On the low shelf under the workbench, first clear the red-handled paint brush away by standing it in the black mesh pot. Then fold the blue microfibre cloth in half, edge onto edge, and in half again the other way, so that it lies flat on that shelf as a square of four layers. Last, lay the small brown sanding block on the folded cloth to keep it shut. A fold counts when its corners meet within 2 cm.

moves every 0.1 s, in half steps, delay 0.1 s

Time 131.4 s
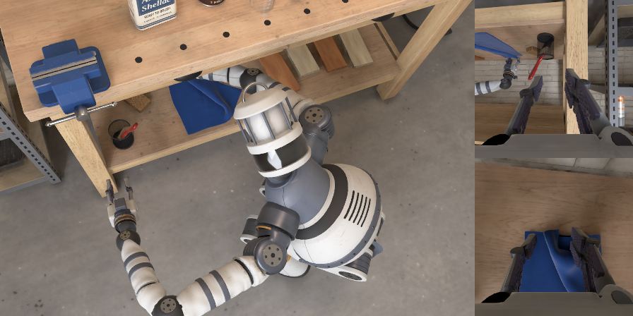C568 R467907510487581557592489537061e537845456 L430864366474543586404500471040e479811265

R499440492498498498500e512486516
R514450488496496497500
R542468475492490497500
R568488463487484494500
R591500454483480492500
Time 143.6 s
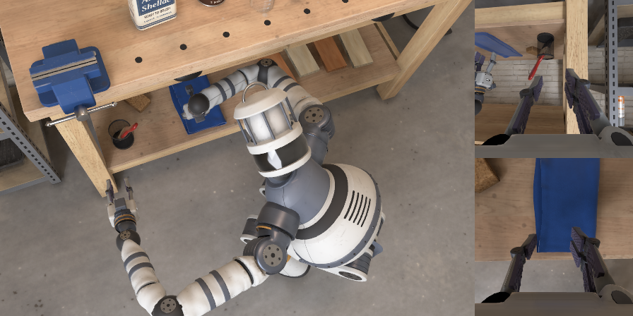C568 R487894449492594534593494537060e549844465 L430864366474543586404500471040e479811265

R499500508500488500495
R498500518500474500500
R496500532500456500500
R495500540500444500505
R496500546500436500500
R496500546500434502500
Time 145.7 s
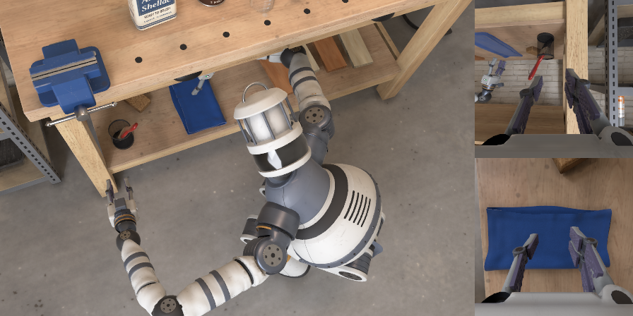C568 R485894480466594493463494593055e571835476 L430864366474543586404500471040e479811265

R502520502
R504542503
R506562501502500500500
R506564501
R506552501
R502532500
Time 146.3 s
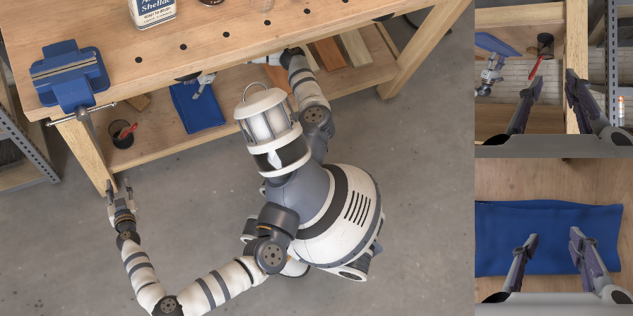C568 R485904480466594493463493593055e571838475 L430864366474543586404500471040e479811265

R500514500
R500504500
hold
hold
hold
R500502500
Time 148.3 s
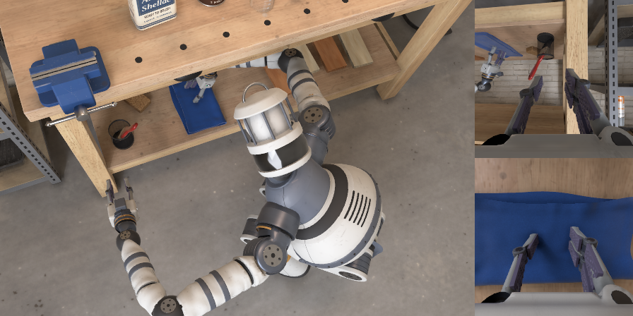C568 R486910480466594494463493593055e570840474 L430864366474543586404500471040e479811265

R502508498500500498490
R502508498500500498490
R502508498498500500490
R502508498498500500490
R502508500498500500490
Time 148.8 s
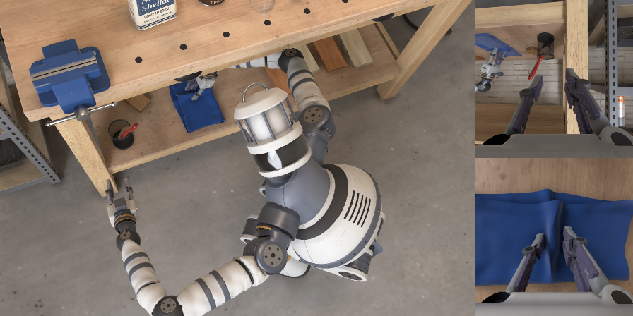C568 R485910480466594494463492593033e570840474 L430864366474543586404500471040e479811265

R502508498500500498490
R502508498498500498491
R502508498498500498491
R502508498498500500495
R502506498500500500495
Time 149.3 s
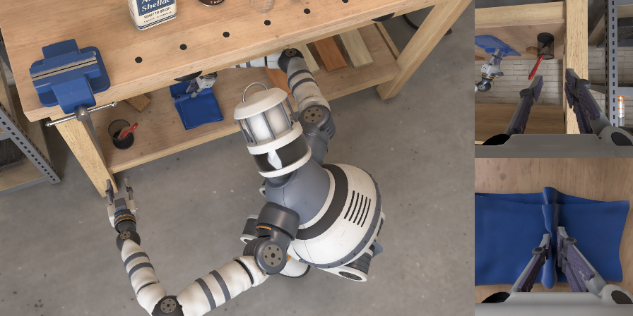C568 R485910480466594494463493593010e570840474 L430864366474543586404500471040e479811265

hold
R502508498
hold
hold
R504500499
R504490499498500498500
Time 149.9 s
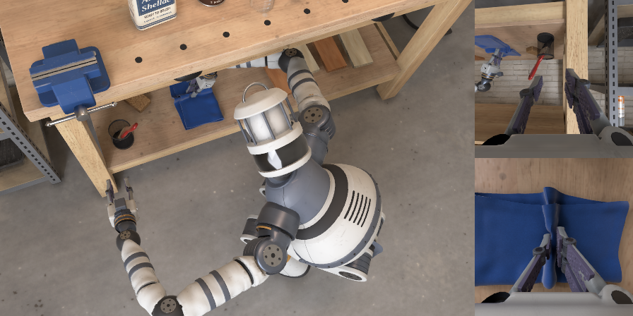C568 R485910480465594494463492593009e570840474 L430864366474543586404500471040e479811265

R502476500496500497500
R500466500
R500460498
R502460498
R500464500498500500500
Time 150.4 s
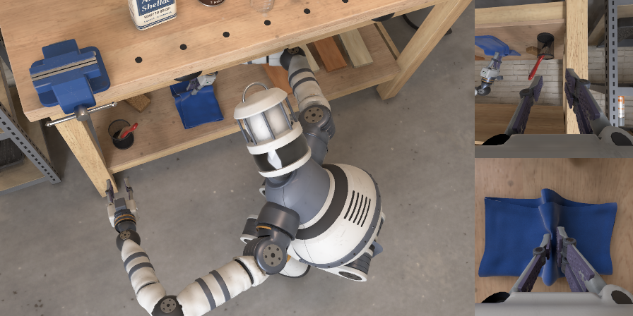C568 R486905480466594493463494593009e571838475 L430864366474543586404500471040e479811265

R500476500
R500488500
hold
hold
hold
R498490502
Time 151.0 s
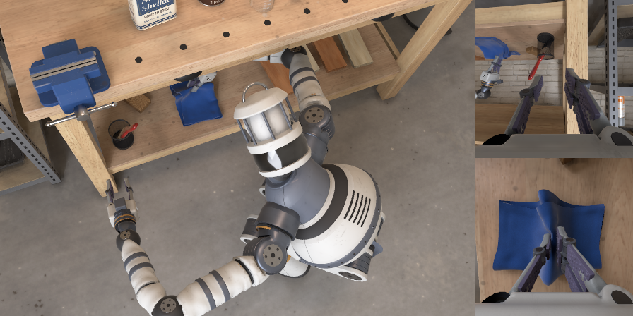C568 R486899480466594492463494593009e572835476 L430864366474543586404500471040e479811265

R497480506
R494462511
R494450515
R489440519
R489440521
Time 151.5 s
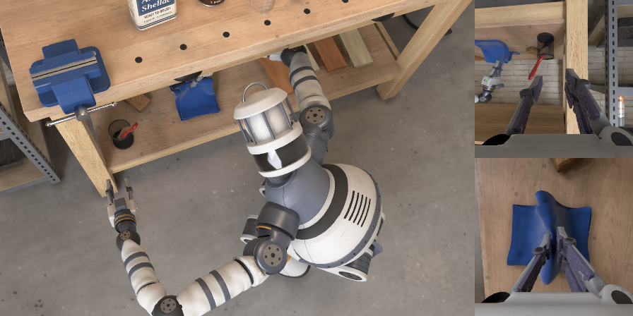C568 R485893482466594492463494593009e571833476 L430864366474543586404500471040e479811265

R489446525
R488452531
R485456536
R483460538
R483462538
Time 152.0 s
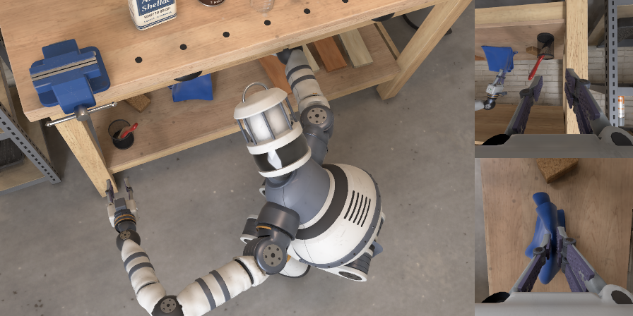C568 R482879489466594492463495593009e567829476 L430864366474543586404500471040e479811265

R485464536
R488470529
R491480521
hold
hold
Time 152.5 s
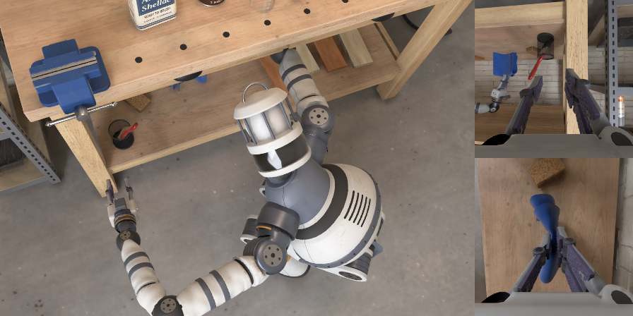C568 R479872497466594492463495593009e560825474 L430864366474543586404500471040e479811265

hold
hold
hold
R500498500
hold
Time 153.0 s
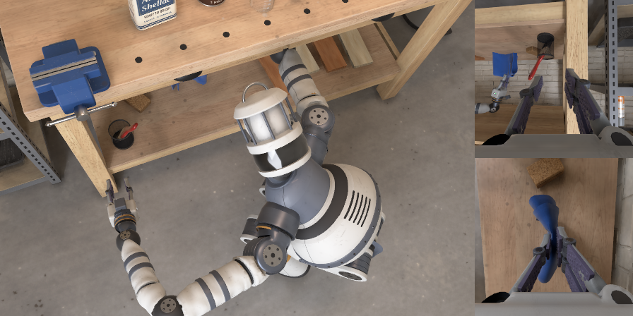C568 R479872497466594492463494593009e560825474 L430864366474543586404500471040e479811265

hold
hold
hold
hold
hold
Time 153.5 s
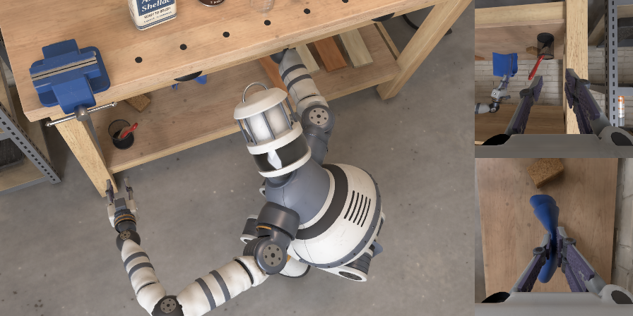C568 R479871497466594492463494593009e560825474 L430864366474543586404500471040e479811265

hold
hold
hold
hold
hold
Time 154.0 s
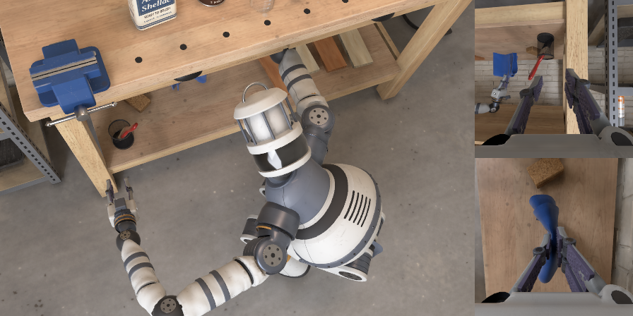C568 R479871497466594492463494593009e560825474 L430864366474543586404500471040e479811265

hold
hold
hold
hold
hold
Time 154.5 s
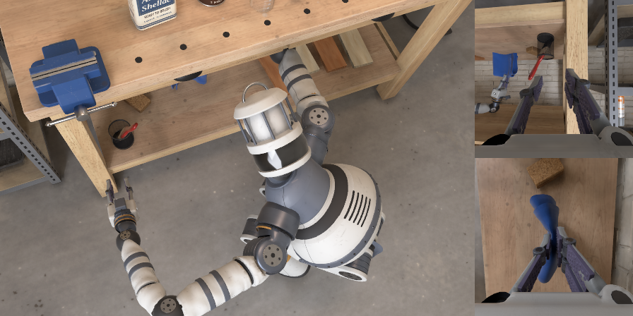C568 R479872497466594492463494593009e560825474 L430864366474543586404500471040e479811265

hold
hold
hold
hold
hold
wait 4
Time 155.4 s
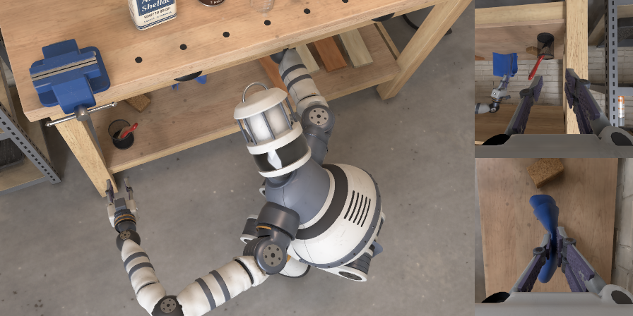C568 R479871497466594492463494593009e560825474 L430864366474543586404500471040e479811265

hold
hold
hold
hold
hold
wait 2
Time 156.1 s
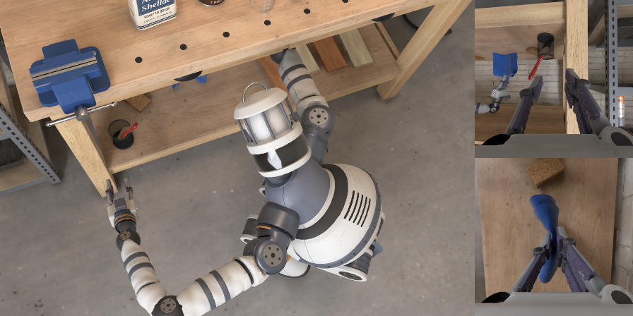C568 R479871497466594492463494593009e560825474 L430864366474543586404500471040e479811265

hold
R503504494502500500500
R506510485504500501500
R512520473506500503500
R515526464506500503500
R518530456506500503500
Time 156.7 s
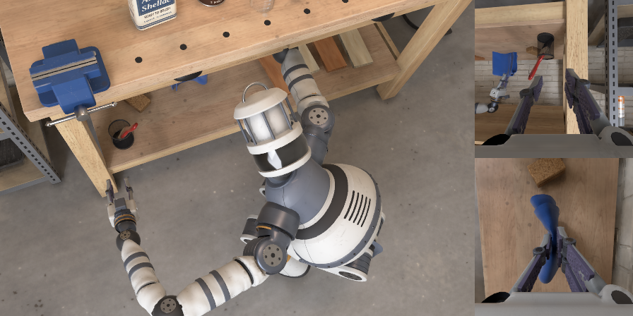C568 R480873494466594495463491593009e563826475 L430864366474543586404500471040e479811265

R518530454510500503500e539516507
R520532454513500506500
R520536454515500506500
R520538454517498506500
R518538454517498506500
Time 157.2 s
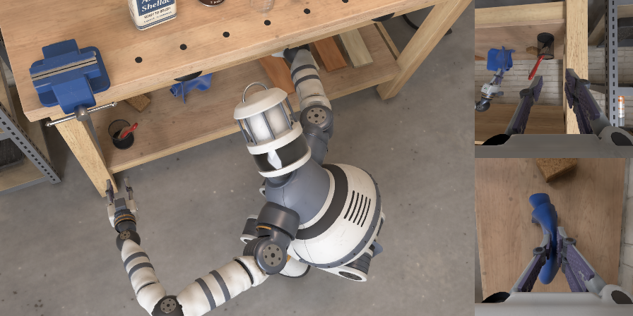C568 R484881483462592505464480591009e574829477 L430864366474543586404500471040e479811265

R518536454519500509500
R518538454519500509500
R518540456521498509500
R518540458521498509500
R518540456521500509500
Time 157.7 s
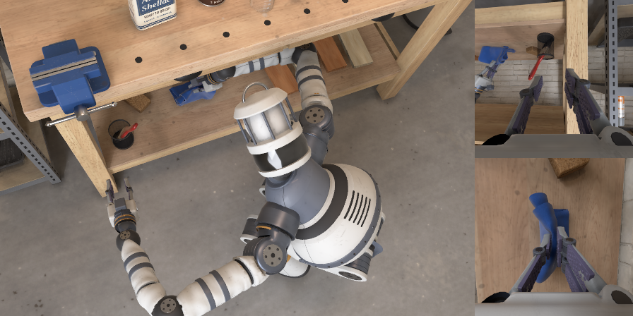C568 R488889473456588518466465587009e579832477 L430864366474543586404500471040e479811265

R516538456519500507500
R516536460519500507500
R515534462517500506500
R515532462515500506500
R515532462513500506500
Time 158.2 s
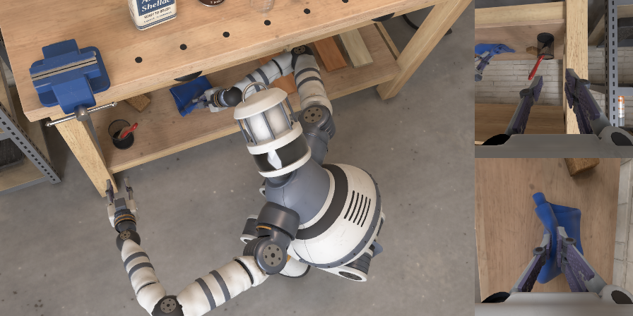C568 R493900462450580533469447579008e578838476 L430864366474543586404500471040e479811265

R513530465513500506500
R510524471511500506500
R509518479508500503500
R506512485506500501500
hold
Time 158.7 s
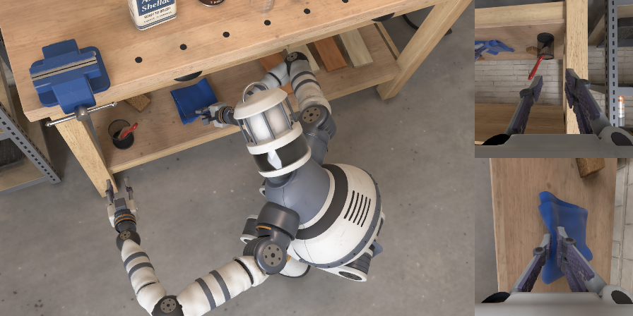C568 R496906454447574541471439574008e575845474 L430864366474543586404500471040e479811265

hold
hold
R500500500500500500530
hold
hold
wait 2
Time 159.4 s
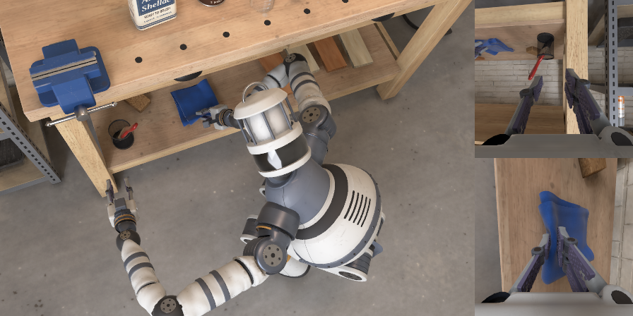C568 R496907453447574542471438573012e574846473 L430864366474543586404500471040e479811265

hold
hold
hold
R503498490e504508499
R509494481
R514490470
